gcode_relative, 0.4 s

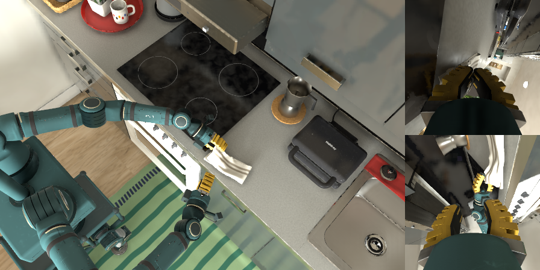R 507 -450 1030, 88 43 -19, -26 12 -96, 41. L 671 -380 941, 25 -88 -39, 11 -38 92, 0. Camera 170 -710 2226, 34 30 -89, 71 -71 3

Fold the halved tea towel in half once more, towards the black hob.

T1 G91 G1 X0.0 Y0.1 Z0.0 A0.0 B0.0 C0.0 S39.7
T2 G91 G1 X2.4 Y2.1 Z-4.7 A2.9 B0.5 C-1.2 S0.2
